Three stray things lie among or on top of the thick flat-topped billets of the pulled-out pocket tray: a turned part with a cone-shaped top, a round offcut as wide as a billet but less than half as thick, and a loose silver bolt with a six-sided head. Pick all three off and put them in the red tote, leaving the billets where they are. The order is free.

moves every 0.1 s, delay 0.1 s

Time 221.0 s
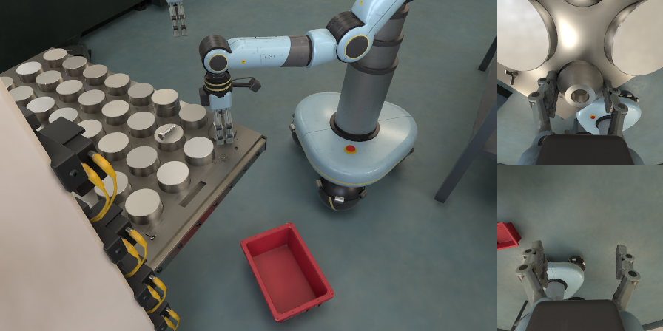C549 R440644541500600500478500597104e517589558 L481660426500600500478500598071e559603444

L500501500500500500490
hold
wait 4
L501499500
L501497500
L500495500
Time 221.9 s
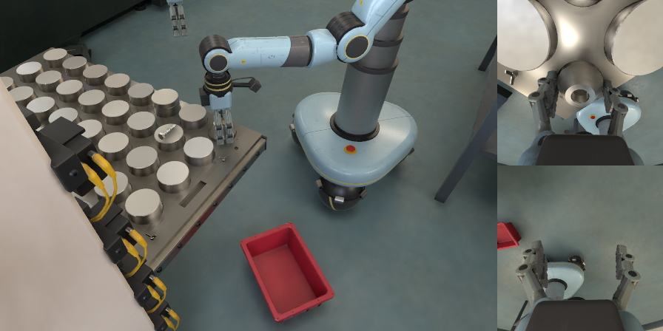C549 R439644541500600500478500597104e517589558 L482660426500600500478500598071e559603444

L500492500
L500489500
L500489500
L500487500
L500487500
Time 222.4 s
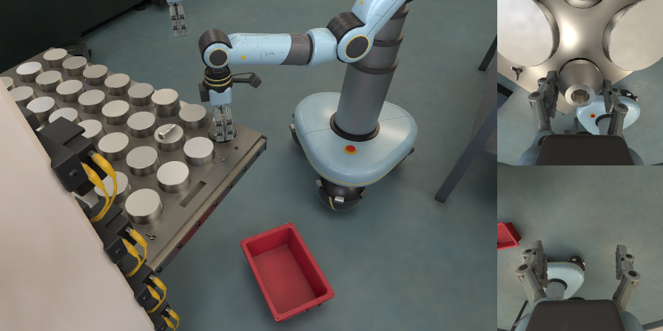C549 R440644541500600500478500597104e517589558 L482657426500600500478500598071e559603444

L500488500
L500489500
L500489500
L500491499
L500493499
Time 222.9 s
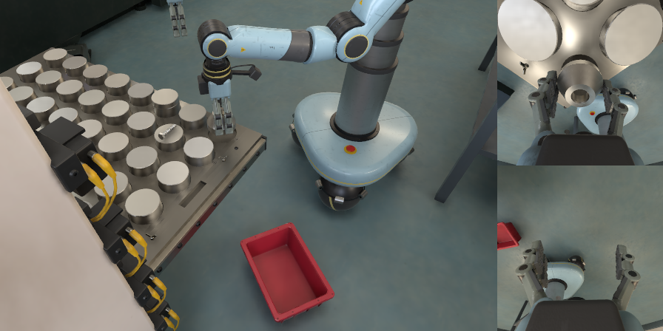C549 R440644541500600500478500597104e517589558 L481651426500600500478500598071e559602443

L501494500
hold
hold
hold
L501497500
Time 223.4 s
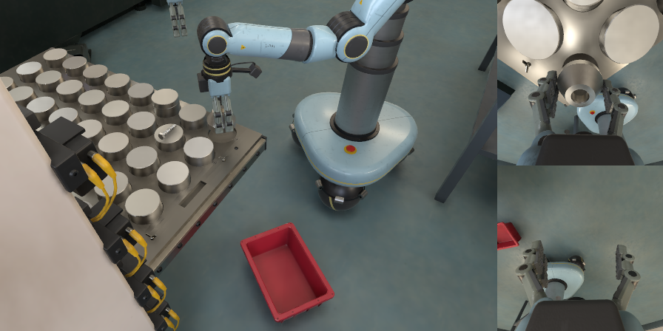C549 R440644541500600500478500597104e517589558 L482650425500600500478500598071e559602443

L503496499
L507496497
L510497495
L514497494
L516496492
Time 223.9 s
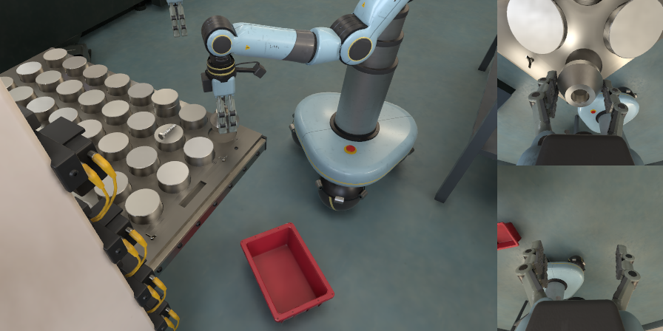C549 R440644541500600500478500597104e517589558 L485649424500600500478500598071e561604442

L518496491
L520496489
L523496487
L525496485
L527499483
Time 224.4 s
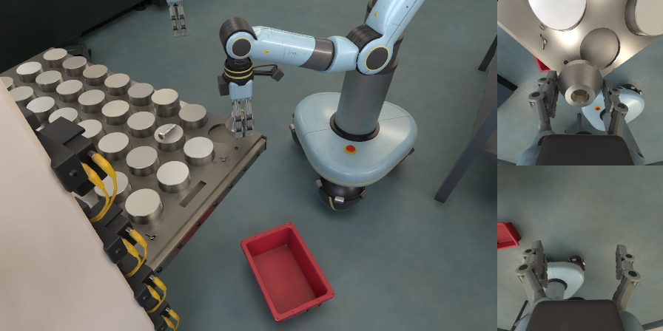C549 R440644541500600500478500597104e517589558 L495647418500600500478500598071e570608438

L528501481
L529503480
L529504479
L529507478500499499500
L528510477
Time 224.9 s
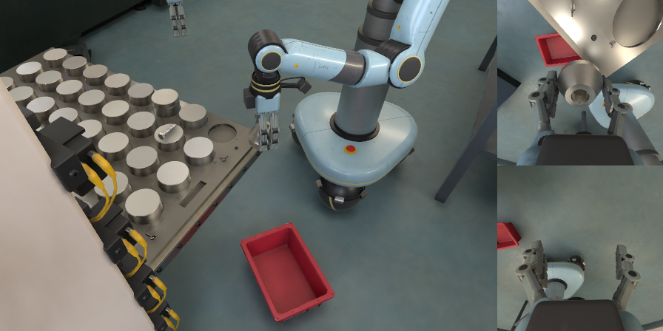C549 R440644541500600500478500597104e517589558 L510649407500600500478500598071e585610426

L526514478
L524518479
L522522481
L520524483
L517526487
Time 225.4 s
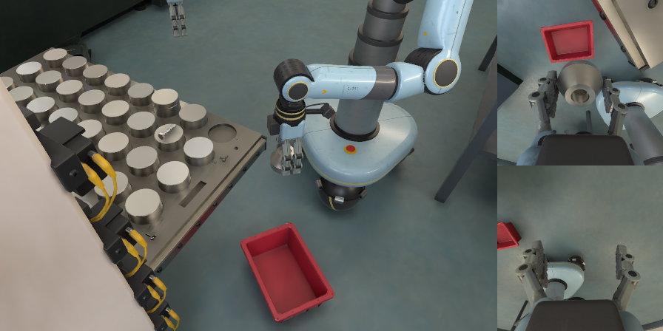C549 R440644541500600500478500597104e517589558 L523660396501600500477500597071e599607415

L514527490
L510527493
L507526495
L505523496
L504521497
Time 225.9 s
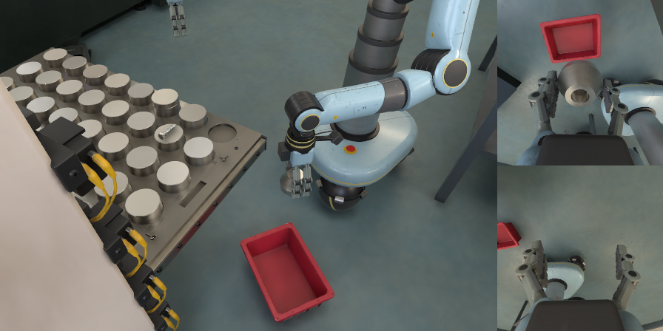C549 R440644541500600500478500597104e517589558 L529675392501600500477500597071e604608415

L502519498
L500517499
L500513500
L501510501
L501506500
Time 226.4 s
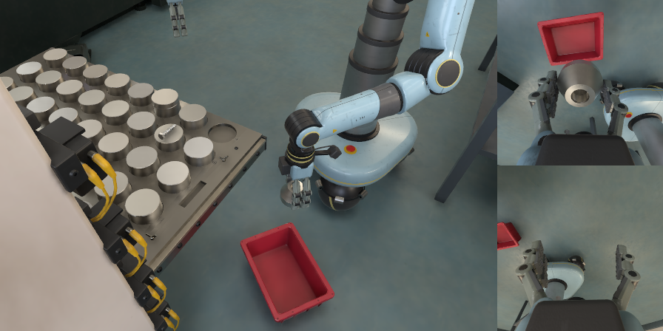C549 R440644541500600500478500597104e517589558 L530685391501600500477500597071e602609418

L500503500
hold
L500499500
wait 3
R501502501 L501500500
R501507501e501509500 L501505500e501506499
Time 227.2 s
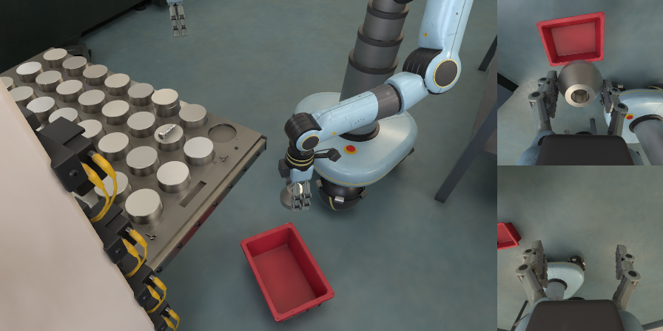C549 R440644541500600500478500597104e517589558 L530687391501600500477500597071e601609419

R501512500e500516500 L501510500e501512499
R501517500e500521500 L501515500e501517498
R500519500e500523500 L501518500e501519498
R501523500e500526500 L501521501e500521499
R501527500e500526500 L500524500500500500500e498522500
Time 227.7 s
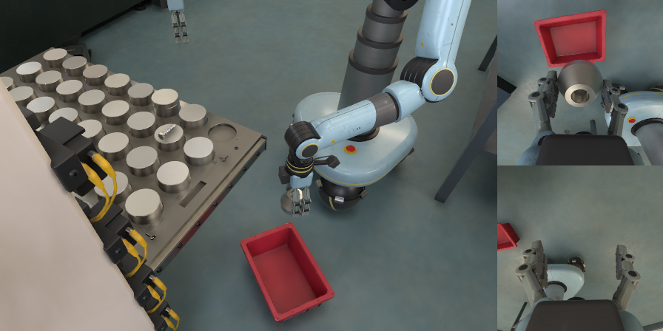C549 R440652541500600500478500597104e517598558 L531695391501600500477500597071e602616418

R500524500e499525500 L500522500e498521499
R500520501500500500500e499525500 L500519500e500520498
R500518501e499525500 L501518500500500500500e501520498
R501521500e499525500 L501519500e501520498
R500520500e499525500 L500518500e501520498
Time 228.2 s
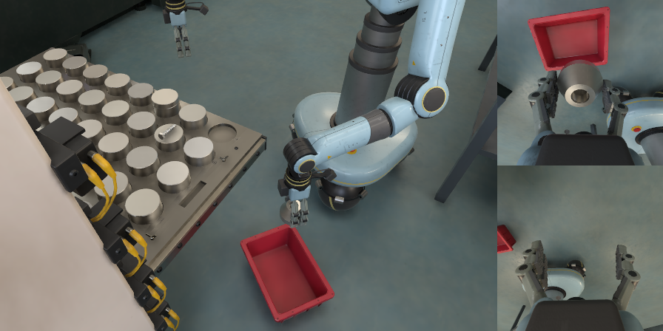C549 R440664541501600500478500597104e517611558 L531707391501600500477500597071e602627418

R500518500e499525500 L500517500e501520497
R500520500e499525500 L501518500e501520498
R501521500500500499500e499525500 L501519500e501520498
R501519500e499526500 L500518500e501520497
R501520501e499527500 L500519501e501521497
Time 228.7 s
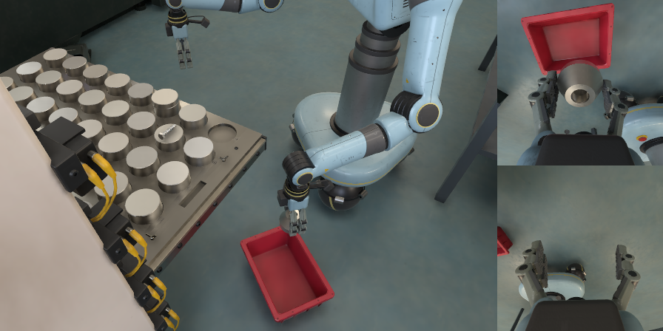C549 R440676541501600500478500597104e517625558 L531718391501600500477500597071e602638417

R500520501e500527500 L500519501e501521497
R500521500e499527500 L501520500e501521497
R500522500e500527499 L501520500e500521497
R500521500e500527499 L500519500e500520497
R500520500e499526499 L500518500e500520497
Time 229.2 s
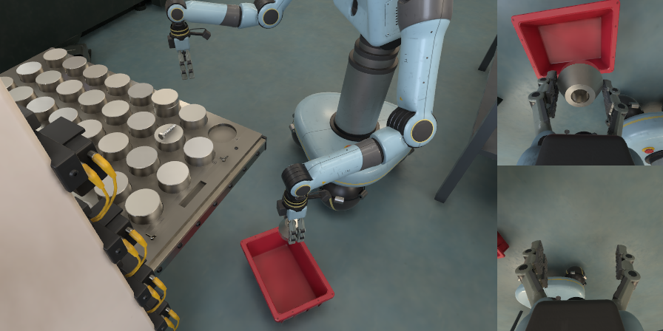C549 R440687541501600500478500597104e517639558 L531730391501600500477500597071e603649416

R500520500e499526499 L500519500e500520497
R500520500e499526500 L500519500e500520497
R500519500e499526500 L500518500500500500500e500519496
R500519500e500526500 L500518500e500519497
R500520500e500526500 L500518500e500519497
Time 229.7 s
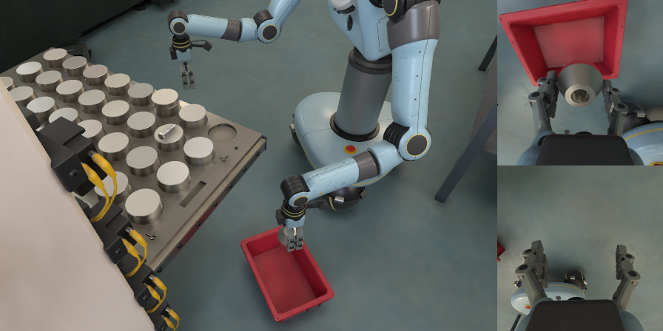C549 R440698541501600500478500597104e516653558 L531741391502600500477500597071e603660414

R500520500e500526500 L499519500e500519497
R500518500e499526500 L499518500e501519496
R500518500500500501500e499526500 L499517500e501519495
R500516500e499526499 L499515499e502518494
R499512500e497524499 L499512499e503516493
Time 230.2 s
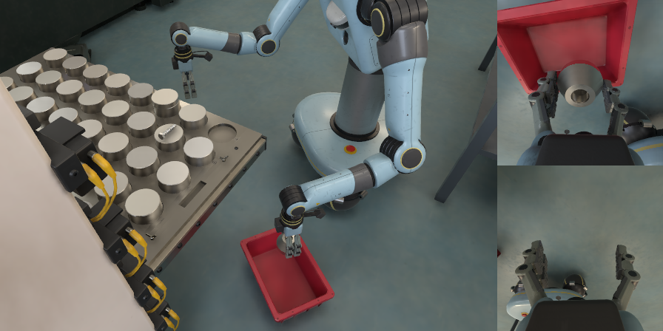C549 R440708541501600500478500597104e516667558 L531751391501600500477500597071e603670412

R499507500e497516499 L499507500500500501500e502511496
Re499507500 L498502500e501505498
R499500500
R500501500500500500500
hold
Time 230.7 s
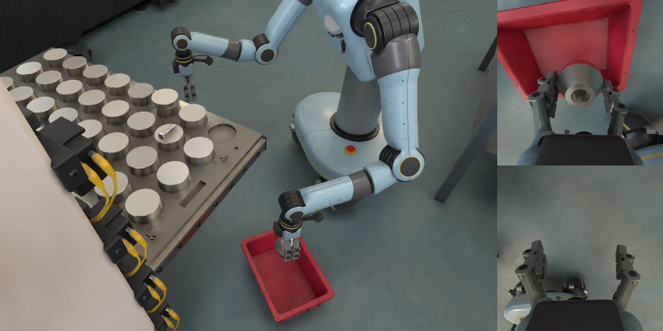C549 R440712541500600500478500597104e515674558 L530755391501600500477500597071e603675410

hold
hold
L500499500
L499500500
L497503500
L496505501
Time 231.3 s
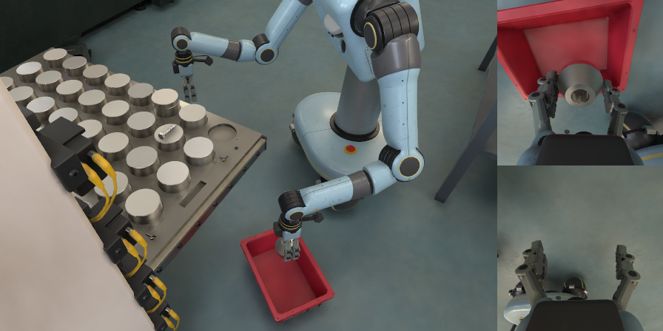C549 R440712541500600500478500597104e515674558 L530755391501600500477500597071e603675411

L495507502
L495509502
L494511501
L493513501499499501500
L493515501
